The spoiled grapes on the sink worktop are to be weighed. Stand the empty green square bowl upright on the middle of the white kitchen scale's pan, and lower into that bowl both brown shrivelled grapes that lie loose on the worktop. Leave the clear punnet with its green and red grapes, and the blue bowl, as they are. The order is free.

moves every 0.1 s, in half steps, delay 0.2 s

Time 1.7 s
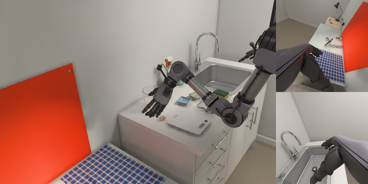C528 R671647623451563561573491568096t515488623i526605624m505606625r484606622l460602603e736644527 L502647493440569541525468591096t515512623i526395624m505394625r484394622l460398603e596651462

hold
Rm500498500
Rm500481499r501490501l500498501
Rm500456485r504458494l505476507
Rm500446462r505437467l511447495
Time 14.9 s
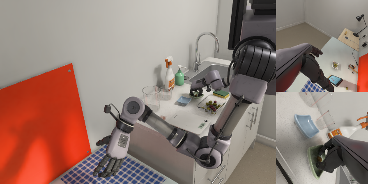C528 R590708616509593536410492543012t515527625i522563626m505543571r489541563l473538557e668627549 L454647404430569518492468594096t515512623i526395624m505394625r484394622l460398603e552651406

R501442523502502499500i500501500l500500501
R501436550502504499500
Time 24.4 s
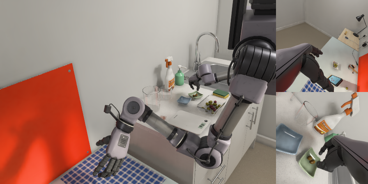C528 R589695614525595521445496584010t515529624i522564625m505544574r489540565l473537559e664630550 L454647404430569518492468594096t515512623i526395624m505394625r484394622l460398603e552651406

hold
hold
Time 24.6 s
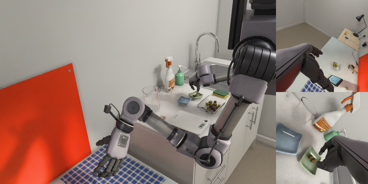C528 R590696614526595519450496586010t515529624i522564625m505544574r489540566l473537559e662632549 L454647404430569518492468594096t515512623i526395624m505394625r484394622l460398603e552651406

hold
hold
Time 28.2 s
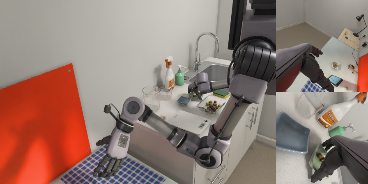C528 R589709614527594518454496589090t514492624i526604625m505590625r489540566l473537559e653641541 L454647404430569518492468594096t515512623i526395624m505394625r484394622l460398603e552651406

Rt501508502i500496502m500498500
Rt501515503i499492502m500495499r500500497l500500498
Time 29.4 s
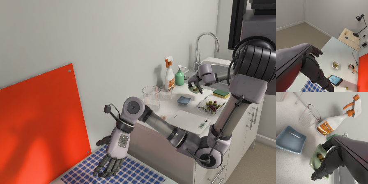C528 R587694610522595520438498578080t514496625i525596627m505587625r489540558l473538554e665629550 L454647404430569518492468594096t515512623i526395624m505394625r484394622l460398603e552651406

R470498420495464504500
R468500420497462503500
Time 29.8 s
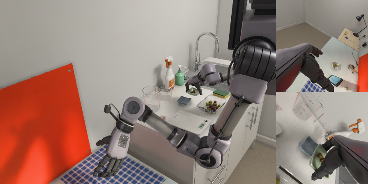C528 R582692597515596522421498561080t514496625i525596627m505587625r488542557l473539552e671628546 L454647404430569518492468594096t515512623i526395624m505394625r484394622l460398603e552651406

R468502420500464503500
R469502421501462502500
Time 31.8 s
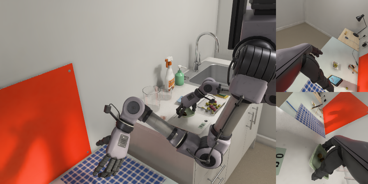C528 R558698540487595530405497468080t514496625i525596627m505587625r488543556l472540551e655647494 L454647404430569518492468594096t515512623i526395624m505394625r484394622l460398603e552651406

R502518499
hold
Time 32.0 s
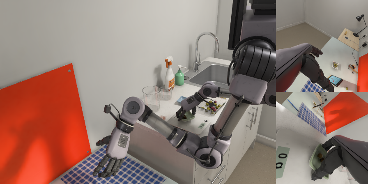C528 R558703539487595530405497468080t514496625i525596627m505587625r488543556l472540551e654647494 L454647404430569518492468594096t515512623i526395624m505394625r484394622l460398603e552651406

hold
Rt501511502i501499500m500493499
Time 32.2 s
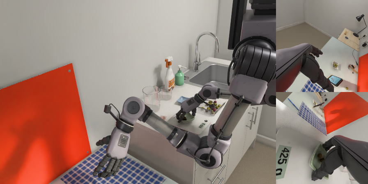C528 R558704539486595530405496468081t514496625i525596627m505587625r488543556l472540551e654647493 L454647404430569518492468594096t515512623i526395624m505394625r484394622l460398603e552651406

Rt500504501i501500500m500498500
Rt500499500m500501500
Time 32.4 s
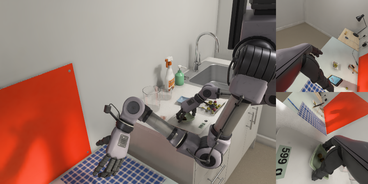C528 R558704539486595530405496468081t514496625i525596627m505587625r488543556l472540551e654647493 L454647404430569518492468594096t515512623i526395624m505394625r484394622l460398603e552651406

Ri500501500
Ri500502499m500501500
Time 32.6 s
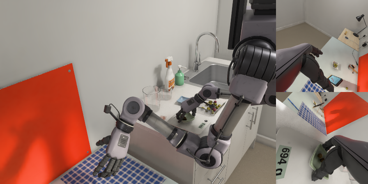C528 R558704539486595530405496468082t514495625i525595627m505587625r488543556l472540551e654647493 L454647404430569518492468594096t515512623i526395624m505394625r484394622l460398603e552651406

R500504500t501501500m500501500
Rt501499500m500503500
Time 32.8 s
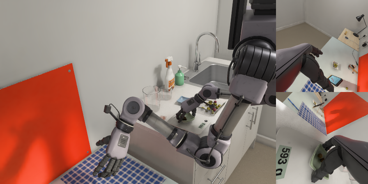C528 R558705539486595530405496468085t513493624i525596627m505588625r488543556l472540551e654647493 L454647404430569518492468594096t515512623i526395624m505394625r484394622l460398603e552651406

Rt501497499i500505499m500508500r500499503l500499502
Rt502496499i501509498m500511500r500498506l501498505
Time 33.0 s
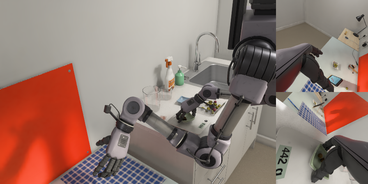C528 R558705539486595530405496468085t513492624i525596627m505589625r488543556l472540551e654647493 L454647404430569518492468594096t515512623i526395624m505394625r484394622l460398603e552651406

Rt502496499i501511497m500512500r500497507l501498506
Rt501498500i501506498m500510500r500499505l500499505
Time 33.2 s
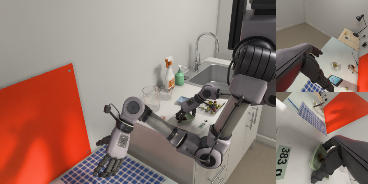C528 R558705539486595530405496468089t514491624i525596627m505592625r488542557l472540551e654647493 L454647404430569518492468594096t515512623i526395624m505394625r484394622l460398603e552651406

Rr500500504l500500503
Rl500500502
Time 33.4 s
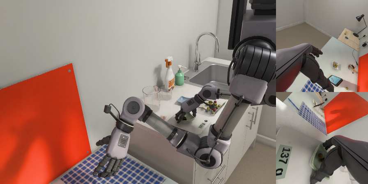C528 R558705539487595530405497468096t515488623i526604625m505601626r489540562l473538555e654647493 L454647404430569518492468594096t515512623i526395624m505394625r484394622l460398603e552651406

hold
R500496500r500500501l500500501
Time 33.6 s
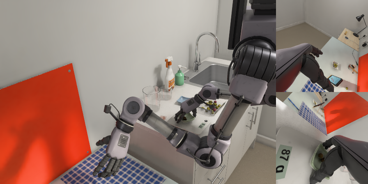C528 R558705539487595530405497468096t515488623i526605625m505606626r489540564l473538558e654647493 L454647404430569518492468594096t515512623i526395624m505394625r484394622l460398603e552651406

R502476499
R503454500
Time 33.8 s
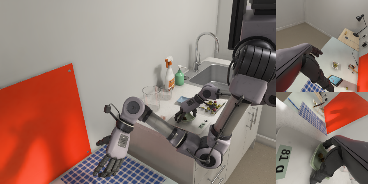C528 R558705539487595530405497468096t515488623i526604625m505606626r489540565l473538559e654647493 L454647404430569518492468594096t515512623i526395624m505394625r484394622l460398603e552651406

R505430506
R512416516
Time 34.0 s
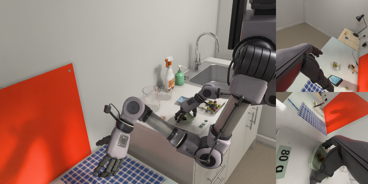C528 R558703539487595530405496468096t515488623i526604625m505606626r489540566l473538559e654647493 L454647404430569518492468594096t515512623i526395624m505394625r484394622l460398603e552651406

R529412533
R542420546
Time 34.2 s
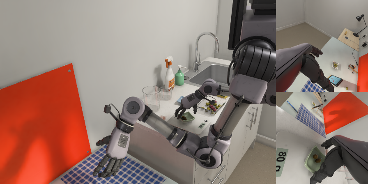C528 R559696540486595530405496468096t515488623i526604625m505606626r489540566l473538559e656647494 L454647404430569518492468594096t515512623i526395624m505394625r484394622l460398603e552651406

R543432547
R539442543
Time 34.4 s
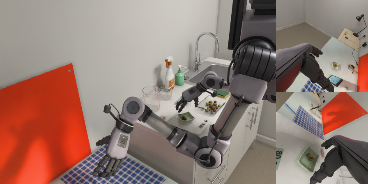C528 R561686543487595530405496468096t515488623i526604625m505606626r489540566l473538559e661645502 L453647404430569518492468594096t515512623i526395624m505394625r484394622l460398603e552651406

R533454535
R524468527
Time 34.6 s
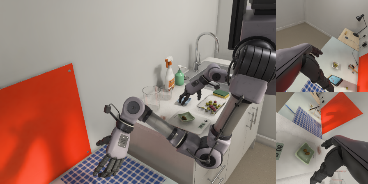C528 R566678548487595530405497468096t515488623i526604625m505606626r489540566l473538559e671638519 L454647404430569518492468594096t515512623i526395624m505394625r484394622l460398603e552651406

R512482514
hold
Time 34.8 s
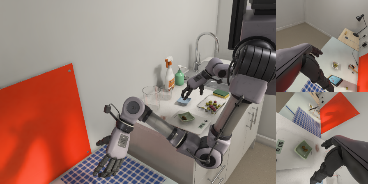C528 R570672552487595530405497468096t515488623i526604625m505606626r489540566l473538559e679625538 L454647404430569518492468594096t515512623i526395624m505394625r484394622l460398603e552651406

hold
hold
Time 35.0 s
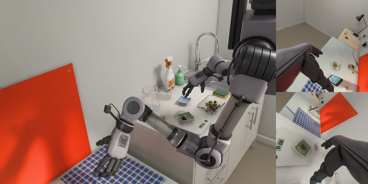C528 R572670554487595530405497468096t515488623i526604625m505606626r489540566l473538559e681615549 L454647404430569518492468594096t515512623i526395624m505394625r484394622l460398603e552651406

R500500503
hold
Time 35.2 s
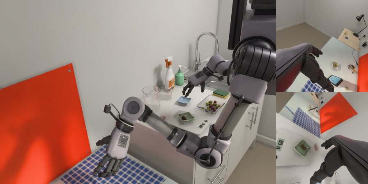C528 R572670554487595529405496468096t515488623i526604625m505606626r489540566l473538559e681614549 L454647404430569518492468594096t515512623i526395624m505394625r484394622l460398603e552651406

hold
hold
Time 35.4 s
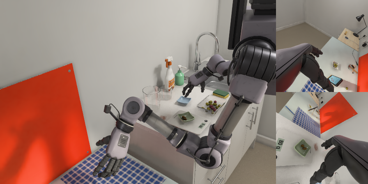C528 R572670554487595529405496468096t515488623i526604625m505606626r489540566l473538559e681614550 L454647404430569518492468594096t515512623i526395624m505394625r484394622l460398603e552651406

hold
hold
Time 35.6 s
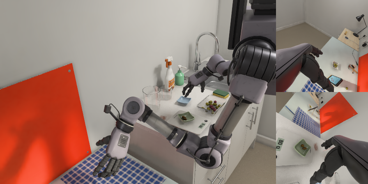C528 R572670554487595530405497468096t515488623i526604625m505606626r489540566l473538559e681614550 L454647404430569518492468594096t515512623i526395624m505394625r484394622l460398603e552651406

hold
hold
